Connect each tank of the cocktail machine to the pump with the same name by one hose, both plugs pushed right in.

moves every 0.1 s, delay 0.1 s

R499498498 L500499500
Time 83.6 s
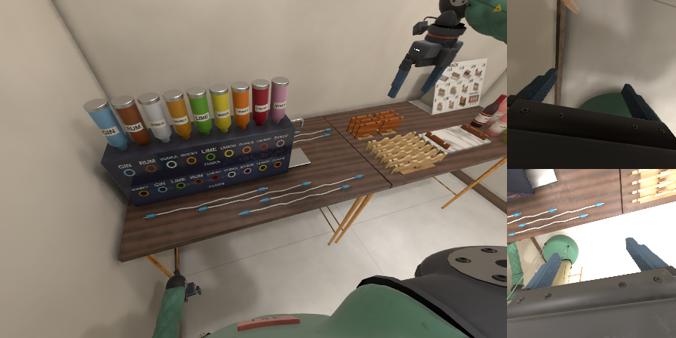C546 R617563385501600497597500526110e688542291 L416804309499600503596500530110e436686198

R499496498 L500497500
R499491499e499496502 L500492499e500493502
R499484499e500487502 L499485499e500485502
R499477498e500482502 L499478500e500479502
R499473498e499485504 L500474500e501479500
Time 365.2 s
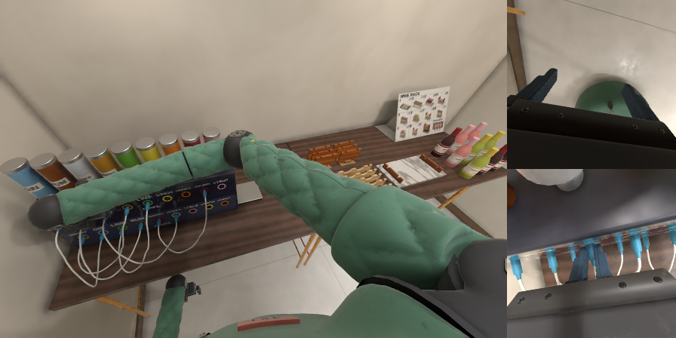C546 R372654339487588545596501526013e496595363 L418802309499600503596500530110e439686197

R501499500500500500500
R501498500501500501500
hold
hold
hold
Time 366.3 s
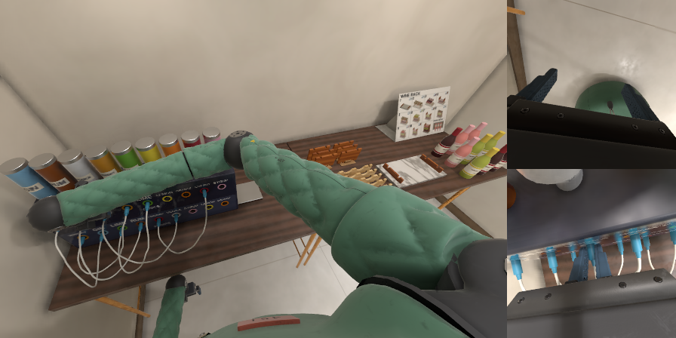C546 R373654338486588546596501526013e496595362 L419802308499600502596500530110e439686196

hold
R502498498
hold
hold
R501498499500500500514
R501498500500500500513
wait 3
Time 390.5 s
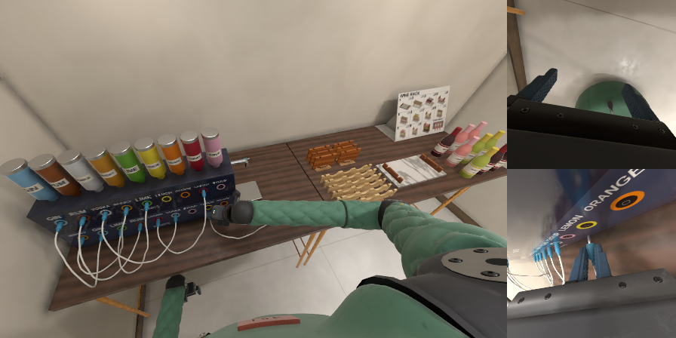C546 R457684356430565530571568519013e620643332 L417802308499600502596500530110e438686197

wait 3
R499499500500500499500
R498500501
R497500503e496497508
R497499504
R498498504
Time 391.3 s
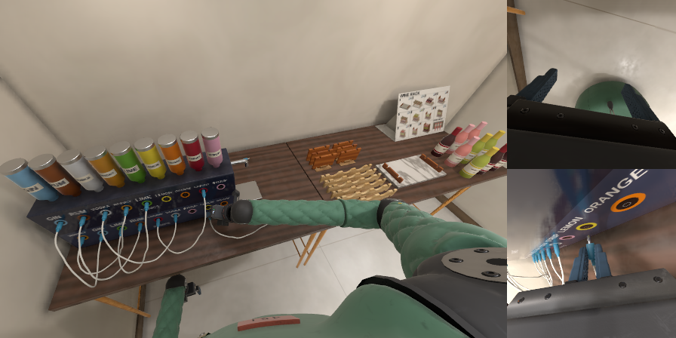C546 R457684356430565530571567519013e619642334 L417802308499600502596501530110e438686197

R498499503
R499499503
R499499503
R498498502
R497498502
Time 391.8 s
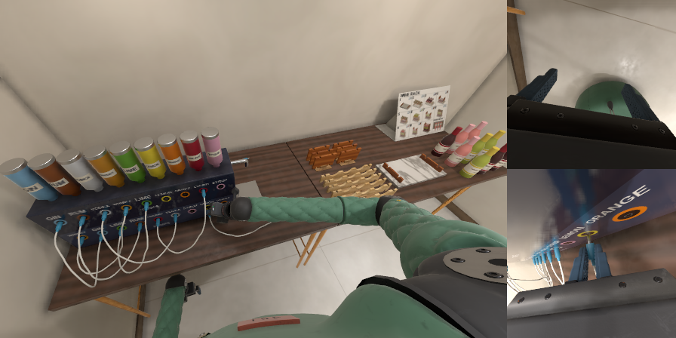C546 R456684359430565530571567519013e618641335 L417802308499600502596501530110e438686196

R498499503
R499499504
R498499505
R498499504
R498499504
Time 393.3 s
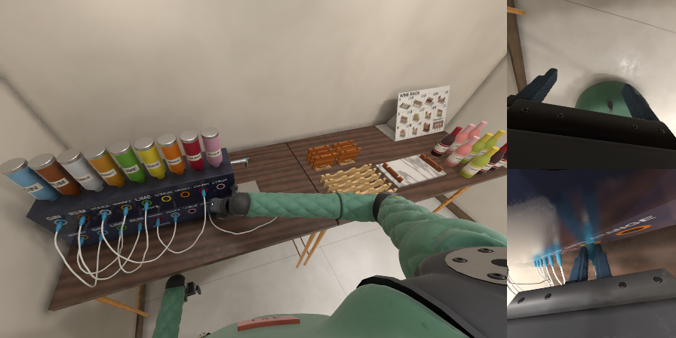C546 R455683363430566529571567519013e617640338 L417802309499600502596501530110e437686197

R496500507
R499499499501501500500
hold
hold
hold
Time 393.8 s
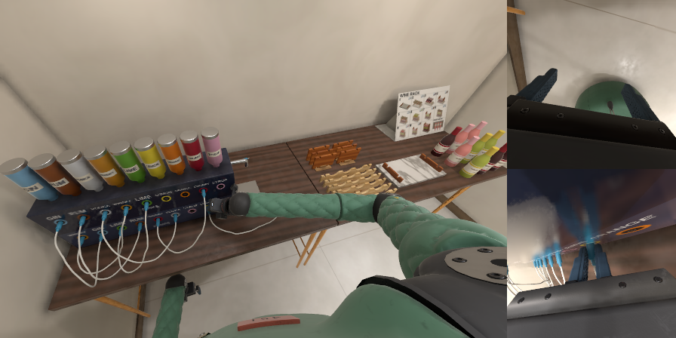C546 R455683363431566529572567519013e617640337 L417802308499600502596500530110e438686197

hold
hold
R499499498
R499500497
hold
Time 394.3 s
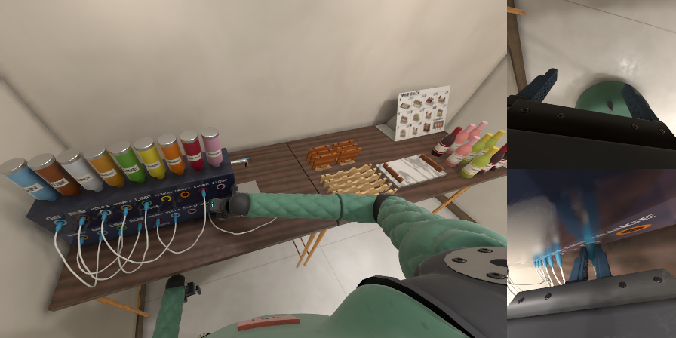C546 R455683363431566529572567519013e617640337 L417802308499600502596501530110e438686196

hold
hold
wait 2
R499499498500500500514
R499499499500500500513
hold
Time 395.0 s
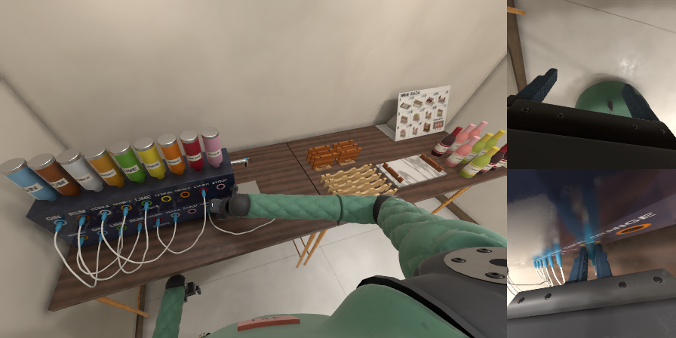C546 R455683362430565530571567519024e617641336 L417802308499600502596501530110e438686196

hold
R500499499
hold
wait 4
R506491495
R513484492
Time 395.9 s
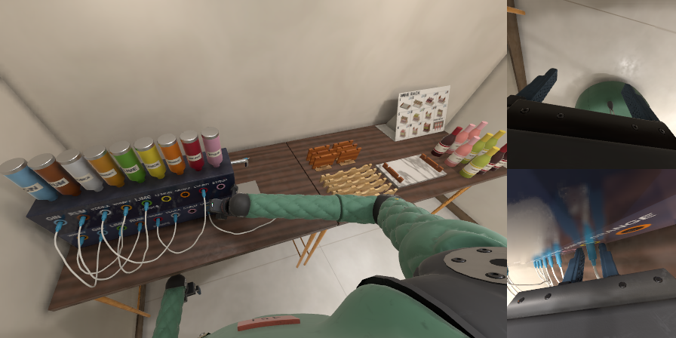C546 R455683362431565530571567519026e617641336 L417802308499600502596501530110e438686196

R520480490500500499500
R525479490500502498504e521485499
R531482494501506495500
R537486497501510491500
R541489499501512489500e518491495
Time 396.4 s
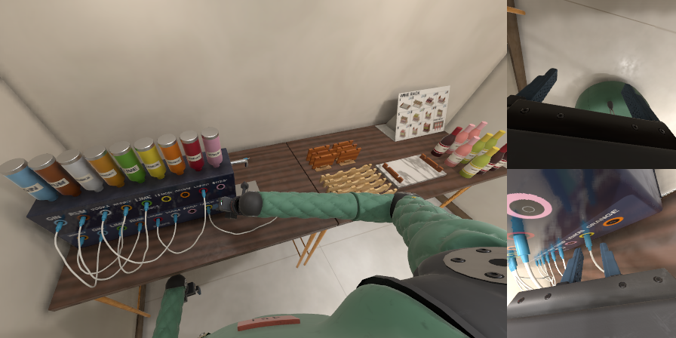C546 R468674359436569534576563515030e627636334 L417802308499600502596501530110e438686197

R542490501502512489500
R543492503502513489500
R542495504501513490500e515490496
R539498505500513490503
R535499506500513490500
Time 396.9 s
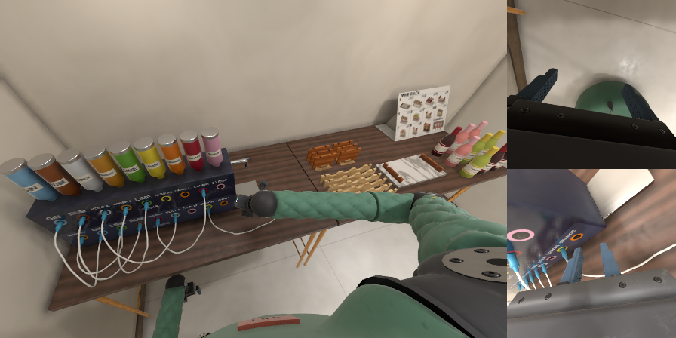C546 R490670360459578548588548497030e637630331 L417802308499600502596501530110e437686197

R531501505499514490496
R529503505498515491500e501497501
R527504504497514492500
R527504505497514492500
R527505505497514492500
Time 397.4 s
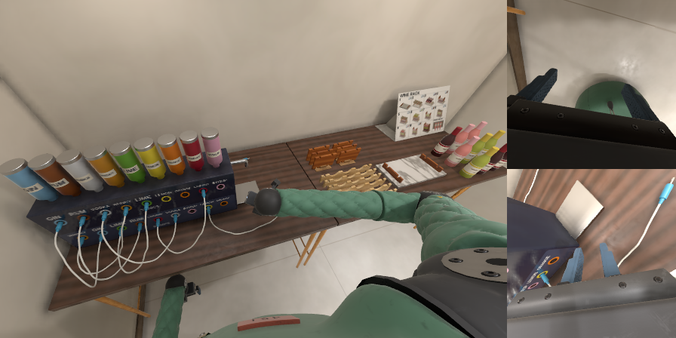C546 R506672364485584551591533473029e640628330 L417802308499600502596501530110e437686197

R527505504497514491500
R527506504497514491500e498501502
R527506504498514492504
R528506504498514492500
R528507504497514492500
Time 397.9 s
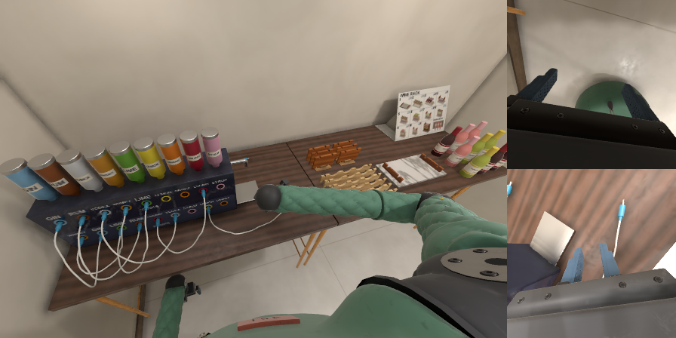C546 R520676367511587548584518449029e640629329 L417802308499600502596501530110e437686197

R528510505497515493500e501500499
R528513506497515494497
R529518508496515495500
R528520508496515496500
R524517506497512497500
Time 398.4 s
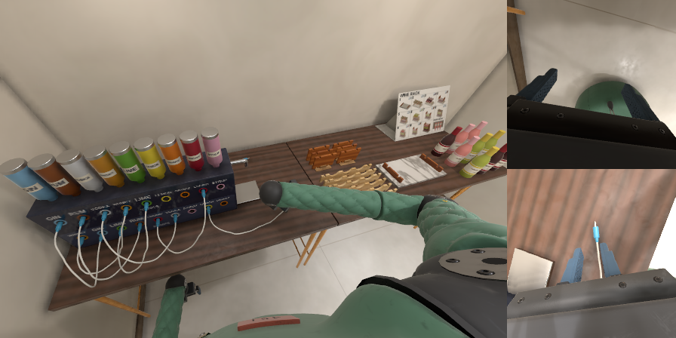C546 R535684372532588535568505427030e642629327 L417802308499600502596501530110e437686197

R516511503498508498500
R508505501
R501500500500501499500
hold
hold
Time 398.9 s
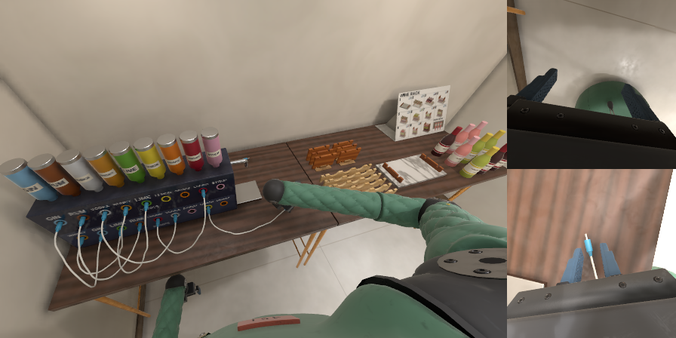C546 R540689374538588530560501420030e642630324 L417802308499600502596501530110e437686197

R502513506500498500500e500499502
R504526512500496500500
R503520509
hold
R499499499
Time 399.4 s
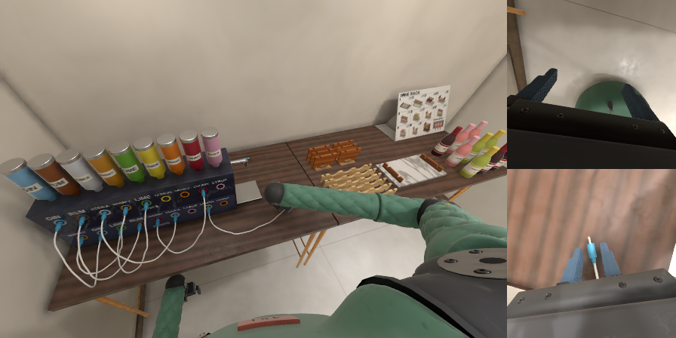C546 R542696377537588531563501422030e642630324 L417802308499600502596501530110e437686196

hold
hold
R499501499
R499504500
R500505500
R500504499
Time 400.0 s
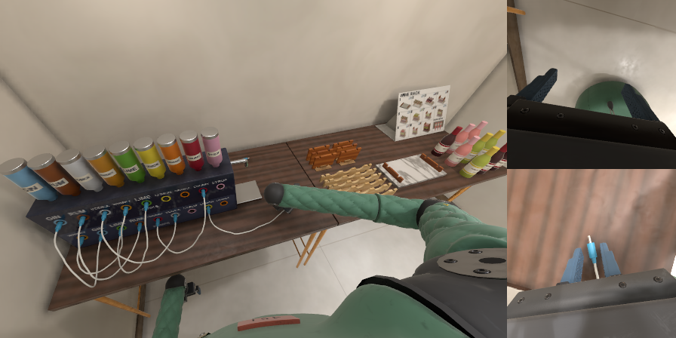C546 R541698377537588531563501422030e642631324 L417802308499600502596501530110e437686196

R499504498
R499504499
R499504499
R500504499
R500503500
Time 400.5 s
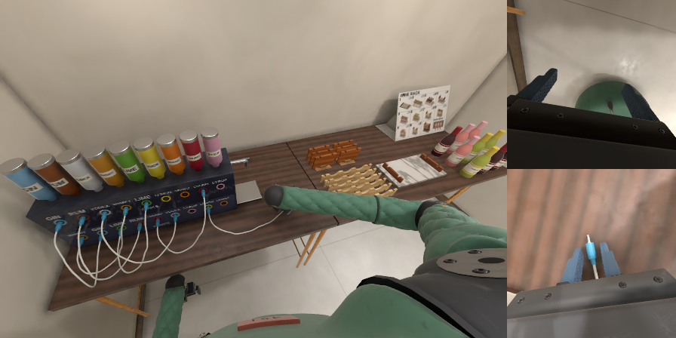C546 R542701377537588531563501422030e642632323 L417802308499600502596501530110e437686196

R499498499
hold
hold
hold
R500498499
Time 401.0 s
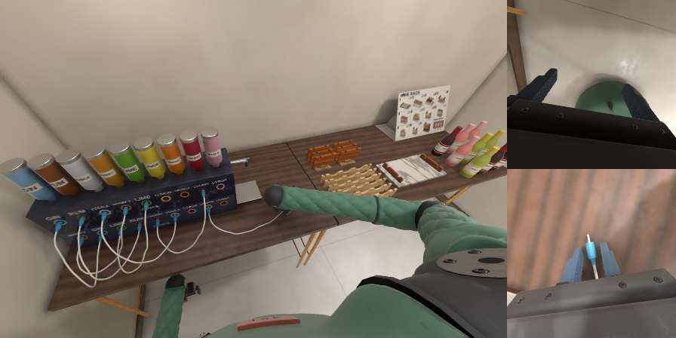C546 R541701377537588531563501422030e642632323 L417802308499600502596501530110e437686196

hold
R500498499500500500470
hold
hold
hold
R499498499
